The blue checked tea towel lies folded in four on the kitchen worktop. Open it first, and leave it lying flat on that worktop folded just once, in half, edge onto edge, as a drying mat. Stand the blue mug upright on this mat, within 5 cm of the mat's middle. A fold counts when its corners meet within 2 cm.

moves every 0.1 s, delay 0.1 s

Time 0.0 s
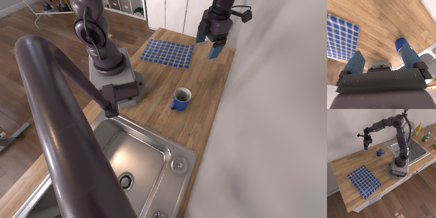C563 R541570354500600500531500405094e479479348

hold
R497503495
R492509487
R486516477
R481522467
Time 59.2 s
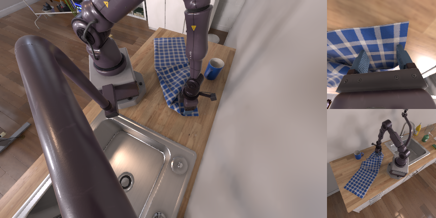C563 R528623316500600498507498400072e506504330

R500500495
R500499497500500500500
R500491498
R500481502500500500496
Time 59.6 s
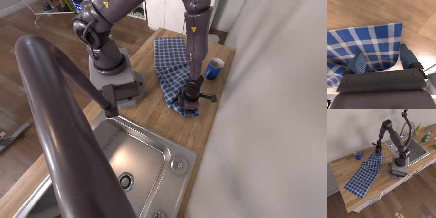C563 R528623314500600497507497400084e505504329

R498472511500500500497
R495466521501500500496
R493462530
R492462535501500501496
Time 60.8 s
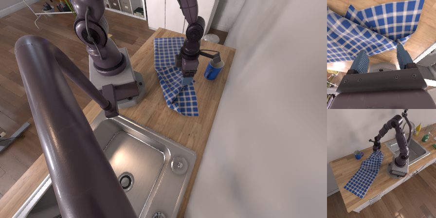C563 R522592338500600500507500400069e482480348

hold
hold
R500504497500507500494
R500508494500516501481
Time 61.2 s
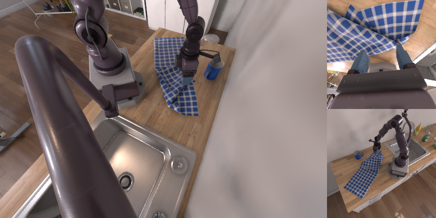C563 R522592338500600500506500400063e482480348

R500513489499524501500
R500516487499529500487
R500517486499531500500
R500517485499532500487
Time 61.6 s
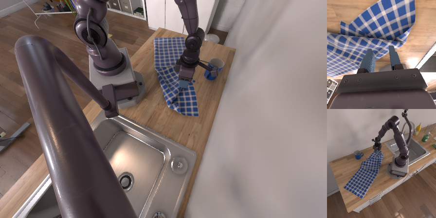C563 R522598333499600499470499405037e487483349

R499517485499533501500
R499517485499533501487
R500520485499532500500e519517501
R500525487499530500500e521520498
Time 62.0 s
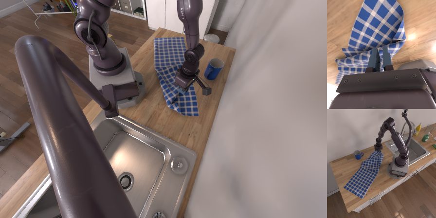C563 R522605327497600498429497430011e494489348

R499529491499521500500
R499530495499511500500
R500526498500504500500
R500522500500501500503
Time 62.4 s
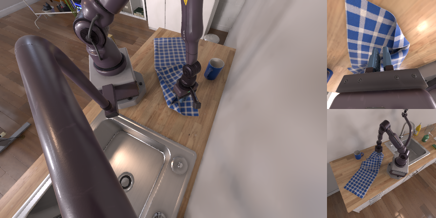C563 R521617323497600498413496452011e503498346

R501516500
R500511500500499500495
R498505499
R496502498501500499510
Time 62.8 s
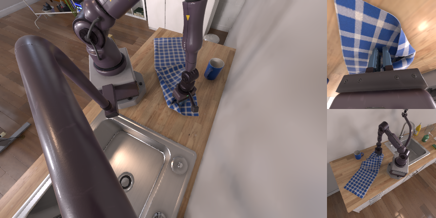C563 R522624323497600498413496451007e507504343

R495501497
R493500496500500500526
R493500497
R493501497500500500513
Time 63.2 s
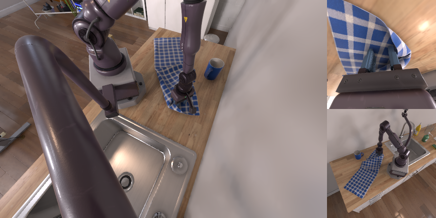C563 R519624322498600499413497452034e506503339

R493500496
R493500496500500500513
R493501496
R493501496500500500513
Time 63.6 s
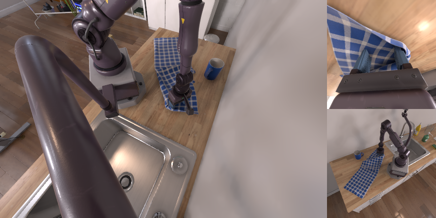C563 R517623321498600499412498452059e505502336

R493500497
R494501497500500500512
R494501497
R494500497500500500510
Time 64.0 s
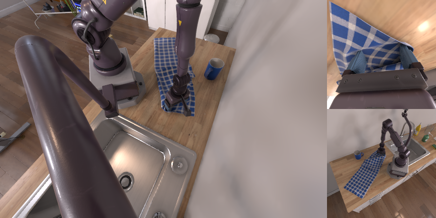C563 R514623319499600499412498452084e504502332

R495500498
R497501498
hold
hold
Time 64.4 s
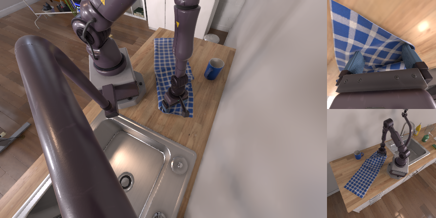C563 R512623318499600499413498452094e503501329

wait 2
R500501500501500499500
R501502499
R506502498500497499500
R512502498500494500500
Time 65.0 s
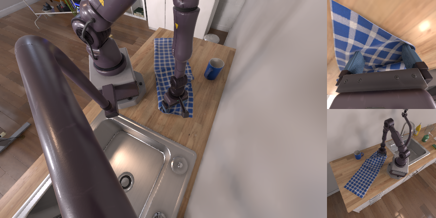C563 R512624318500600500413500452094e503501327

R515502498500493500500
R514501498500493499500
R506500496501496498500
R499499495502499498490
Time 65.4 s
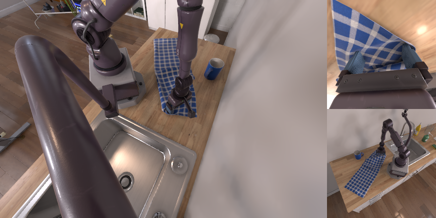C563 R517624317500600500417500444094e504502330

R494499494502502498490
R493499493501505498463
R492500493501508498500
R491500493501508498460
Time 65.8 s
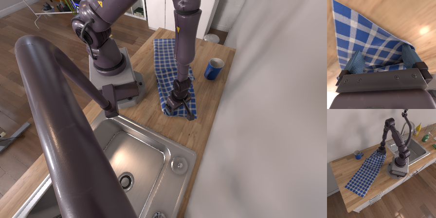C563 R516623315503600502416503446094e502501324

R491501493501508498500
R492501494501508498460
R494501497502507498460
R497501498501507499470
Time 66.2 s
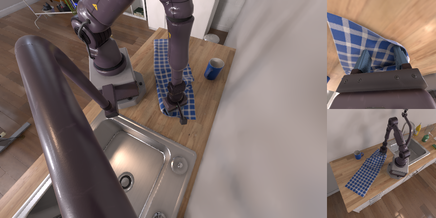C563 R512623312505600502410506457050e498500316

R498502499498505505500
R499503500496501511500
R499502500496500509500
R497501498498500504513
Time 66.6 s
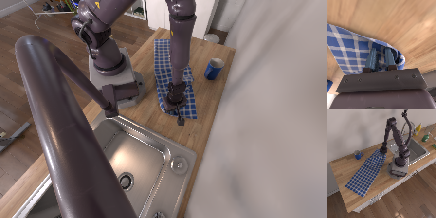C563 R511624311499600500407499463020e502502324

R495502497
R493502497500500501520
R492502498
R492502498500500500513
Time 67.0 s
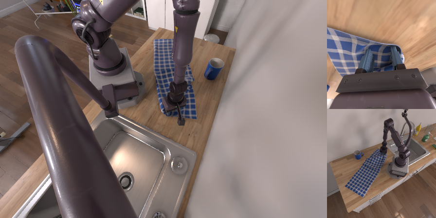C563 R509623310496600498407496463046e503502327

R491502497
R493502497500500500513
R492502497500500500500
R492502497500500499513
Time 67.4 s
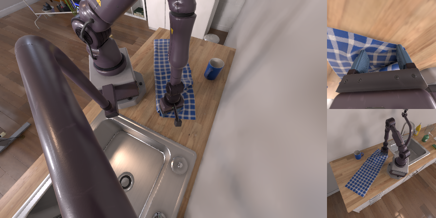C563 R506623309496600498407496463071e501501323

R492502497
R494502498500500500508
R495502498
R497502499
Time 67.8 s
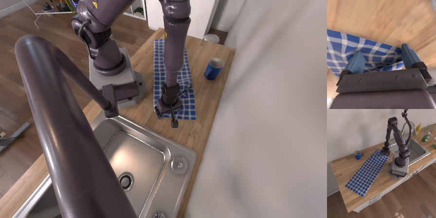C563 R504623308498600499407498463092e499500318

hold
hold
R499494500
R499485500500499501490
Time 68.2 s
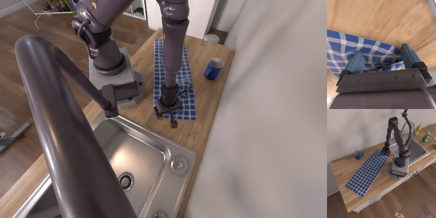C563 R503623308498600499407498463093e498500317

R503477504500496501493
R508473510500492500479
R516474520500485500500
R522477529501480500464
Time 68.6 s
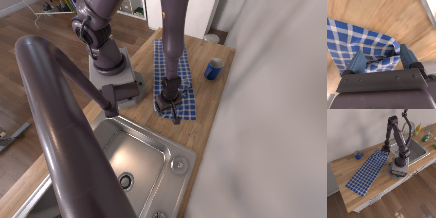C563 R504615310498600499409497458082e496493327

R525478533501477499500
R526478533501476499482
R525479531501477499500
R522481528501480499493
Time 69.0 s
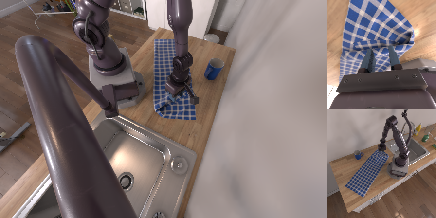C563 R514605323499600499428499431027e492487343

R516486521500485499500
R511491514500490500500
R506495507500494500500
R503498503
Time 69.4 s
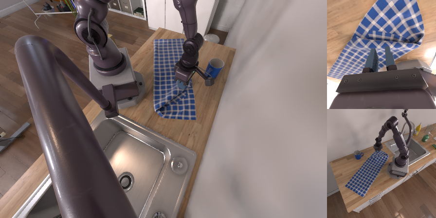C563 R522598332500600499446500416020e488485350

hold
hold
hold
R501503500500494500500
R502505500500487500500
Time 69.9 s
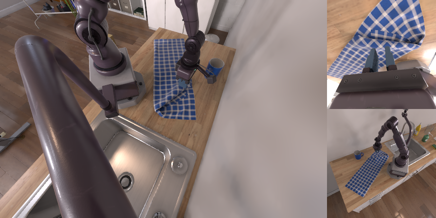C563 R522598333500600500447500415020e488485350

R503508499499481500500
R503510499498477500497
R503511499498475500500
R504511499498475500500
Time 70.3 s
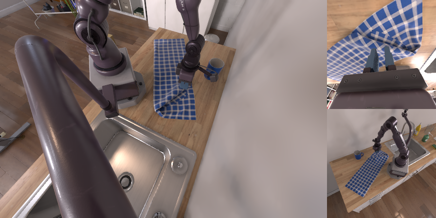C563 R524601333500600498471498404017e491486348

R505511499498475499500
R504511499498475500500
R504511498498475500500
R504511499498475500497
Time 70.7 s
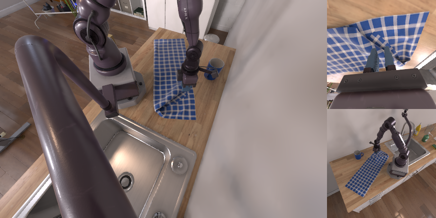C563 R525606332502600495508495400017e494489346

R504511499498475500500
R504512499498475500500
R504517499498478499500
R503522499499483499500
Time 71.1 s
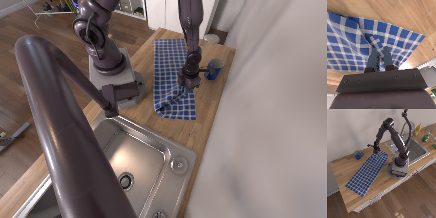C563 R527611332504600493544493411014e498493343

R501523500500490500500
R500520500
R500515500
R500511499
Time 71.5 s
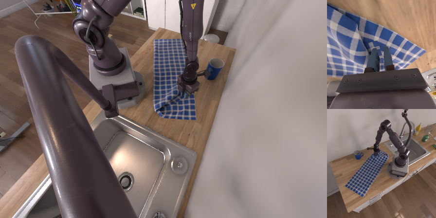C563 R528620332505600493558492419014e504500341

R502506493500504500500
R504502487500508500500
R504500482499510500500
R504500481499511500500
